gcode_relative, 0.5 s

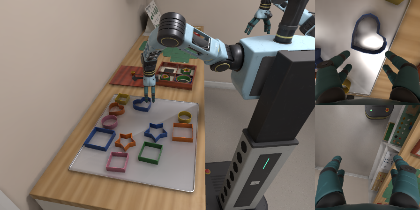R 540 -179 1161, 0 0 -100, 0 100 0, 112, tips 19 -66 131, 19 66 131, -19 66 131, -19 -66 131. L 219 535 936, 0 -1 -100, 100 -7 0, 77, tips 18 46 131, 19 -46 131, -19 -46 131, -19 46 131. Base. Camera -682 568 1589, 78 -6 -63, -9 -100 0

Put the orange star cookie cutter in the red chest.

T2 G91 G1 X-92.5 Y54.5 Z0.8 A0.3 B-0.4 C0.4 S76.5
